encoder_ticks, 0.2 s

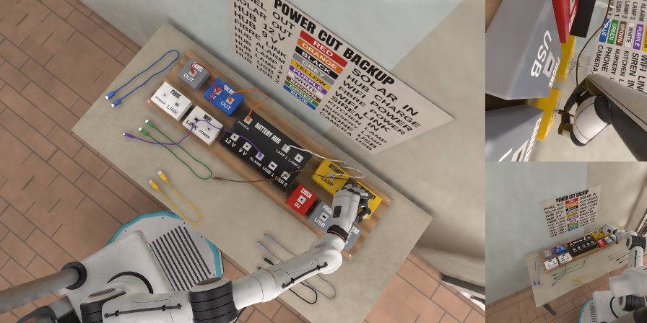R joints 18 57 76 -55 -47 -14, 931 -135 79, 86 -27 -43, 31 95 3, 0, tips 24 54 155, 26 79 157, 10 64 90, -14 61 80, -31 60 72. Torso joints 487. Base. Camera 529 49 1277, 7 13 -99, 86 -51 0
2248,2696,2908,1422,1509,1888,0,24,54,155,26,79,157,10,64,90,-14,61,80,-31,60,72,487,0,0,2048

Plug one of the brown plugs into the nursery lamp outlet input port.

2249,2697,2907,1422,1508,1888,0,25,59,153,27,74,154,10,64,89,-15,62,79,-31,60,72,487,0,0,2048
